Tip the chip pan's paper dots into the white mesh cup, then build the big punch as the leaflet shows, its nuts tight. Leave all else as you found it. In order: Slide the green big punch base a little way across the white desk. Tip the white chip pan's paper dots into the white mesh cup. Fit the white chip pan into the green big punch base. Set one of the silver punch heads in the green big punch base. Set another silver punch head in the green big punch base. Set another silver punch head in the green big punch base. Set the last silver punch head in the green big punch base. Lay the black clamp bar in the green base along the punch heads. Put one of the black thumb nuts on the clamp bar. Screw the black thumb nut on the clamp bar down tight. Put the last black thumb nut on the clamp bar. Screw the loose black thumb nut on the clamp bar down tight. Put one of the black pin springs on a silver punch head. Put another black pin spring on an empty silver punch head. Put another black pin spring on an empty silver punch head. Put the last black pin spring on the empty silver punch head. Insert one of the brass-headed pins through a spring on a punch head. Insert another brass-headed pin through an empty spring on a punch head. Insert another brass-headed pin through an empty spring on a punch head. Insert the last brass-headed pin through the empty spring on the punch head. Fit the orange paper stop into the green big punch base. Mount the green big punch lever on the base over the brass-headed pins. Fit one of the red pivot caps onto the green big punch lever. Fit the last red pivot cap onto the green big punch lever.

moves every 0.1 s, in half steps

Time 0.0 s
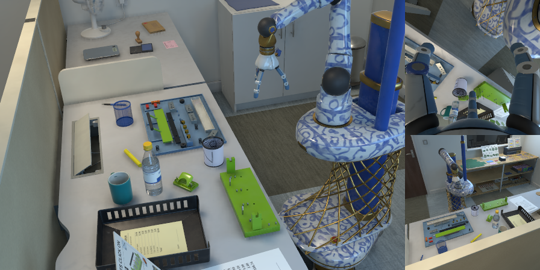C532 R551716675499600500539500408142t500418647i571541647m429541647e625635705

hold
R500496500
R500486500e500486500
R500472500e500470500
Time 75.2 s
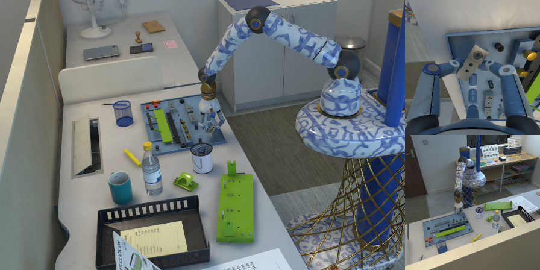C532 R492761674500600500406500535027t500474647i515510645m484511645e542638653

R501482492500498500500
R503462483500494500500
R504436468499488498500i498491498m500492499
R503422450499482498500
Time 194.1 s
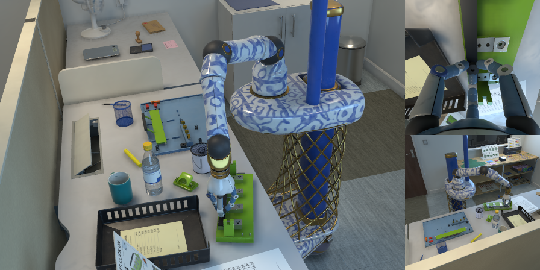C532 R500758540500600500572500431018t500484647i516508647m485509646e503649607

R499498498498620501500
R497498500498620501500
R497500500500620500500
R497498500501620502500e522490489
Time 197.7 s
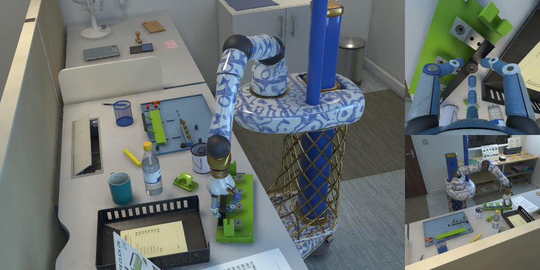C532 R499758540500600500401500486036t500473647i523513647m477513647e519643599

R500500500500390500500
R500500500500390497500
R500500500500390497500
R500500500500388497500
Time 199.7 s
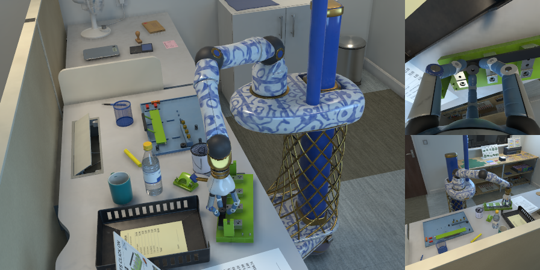C532 R500758540500600500573500568028t500479646i519511647m481511647e495656611

Rt500504500i496497500m505497500
Rt500504500i496497500m505497500
Rt500504500i496498500m502499500
Rt500499500i495498500m500500499
Rt500504498i494497497m507496496
Rt500510495i488493493m515491492
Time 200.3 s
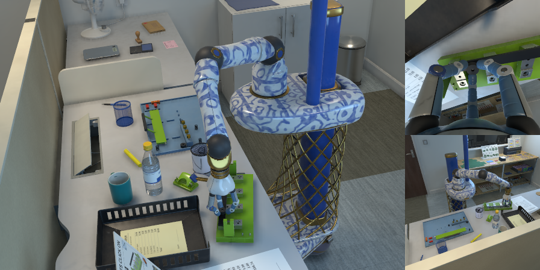C532 R500758540500600500574500568020t500482646i515509647m483509647e495656611

Rt500512495i486492492m517490492
R500500500m516491492
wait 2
R500500500500546500500
R501500502501594502500
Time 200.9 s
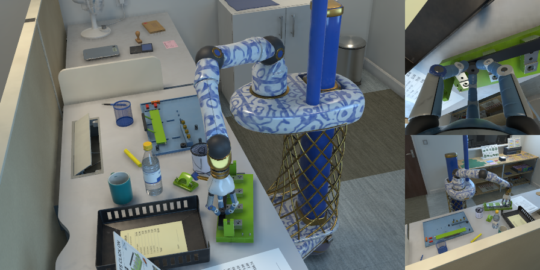C532 R500758540500600500587500549018t500483646i515507646m485510646e496655611

R501500502501612502500t500511495i485493492
R500500500498612501500t500513494i483493490m517488490
R501500502498612501500t500514493i480493489m518487489e514484492
R500498500500614500500t500515492i479492488m519486488
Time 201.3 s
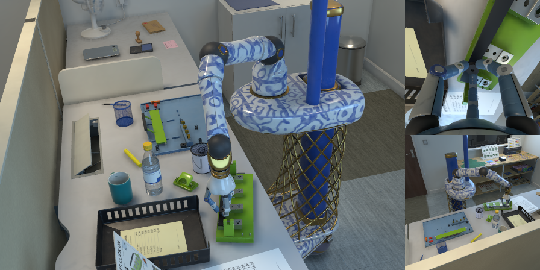C532 R500758540500600500595500469017t500483646i515506646m486510646e500651609

R500500500500614500500i479493488
R500498500501614502500
R500498500501614502500
R502498499500614500500m518485488
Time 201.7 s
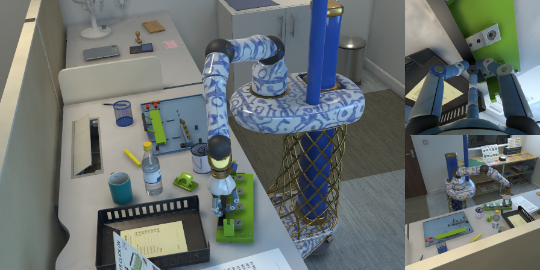C532 R500758540500600500549500413017t500484646i515506646m486510646e505648606

R499498498498614501500
R499498498498614501500
R499498498500614500500i479494488
R499498498500612500500e522492489
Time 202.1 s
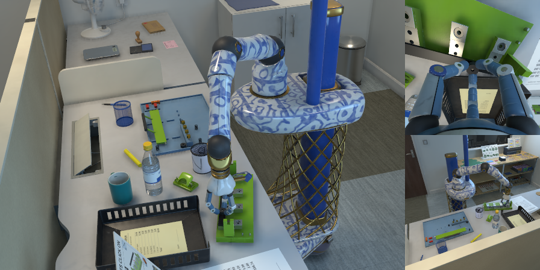C532 R500758540500600500459500409017t500483646i515506646m485509646e510645603

R499498498501614502500
R497498500501614502500
R497498500500614503500i479495489m518485488
R497498500500614503500
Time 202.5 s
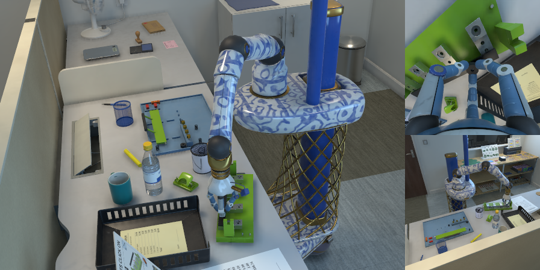C532 R500758539500600500405500470017t500483646i515506646m485509646e516644600

R497498500498614501500
R497498500498606501500
R497498500500566500500i478497489m517484488
R498498501500526500500
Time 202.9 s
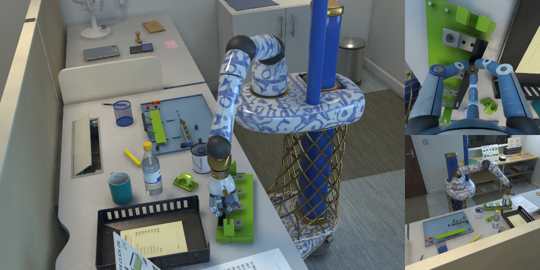C532 R500758539501600500404501530017t500484646i515504645m486511646e521643598

Ri477500489m516481488
hold
R498498501501508502500
R498498501501548502500i477501489m515480487
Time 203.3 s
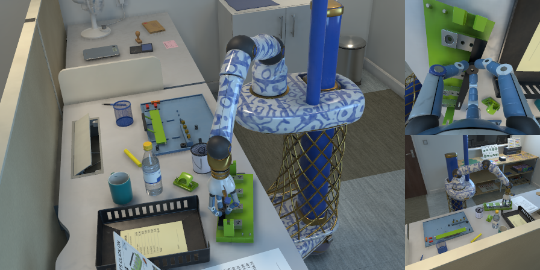C532 R500758539500600500407500536017t500483646i515504645m486510646e522643598

R497498502498582501500
R498498501498564501500
R498498501i476503489m515479487
hold
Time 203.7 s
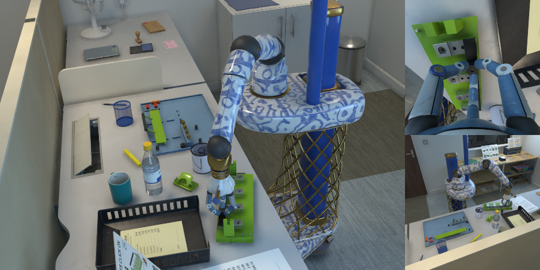C532 R500758539500600500425500566017t500484646i515504645m486511646e525643596

Ri476504489m514477487
R498498501500502500500t500511495i482500492m514485491
Rt500504498i494500498m504494498
Rt500499500i500501500m499500500
Rt500499500i501501500m499500500
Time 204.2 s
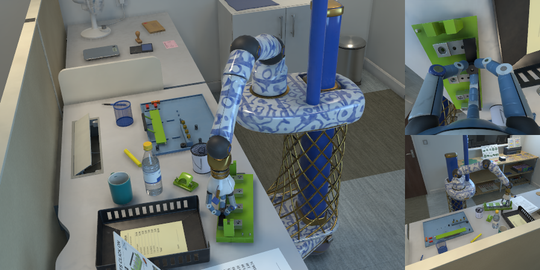C532 R500758539500600500425500566019t500482646i517503646m486512647e525643596

Rt500499500i501502500m498500500
Rt500498500i502502500m498500500
Rt500495499i505505500m494502499
Rt500493500i505507501m494502500
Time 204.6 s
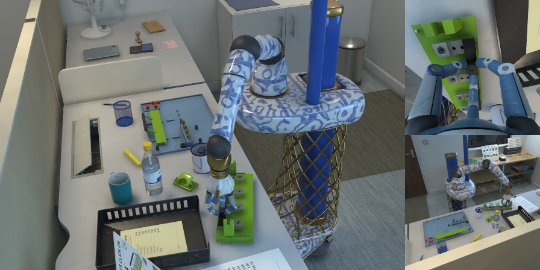C532 R500758539500600500425500567025t500479646i519506646m483513647e525643597

Rt500495500m495501500
Ri502504500
Ri501502500m498499500
R500492500i500502500
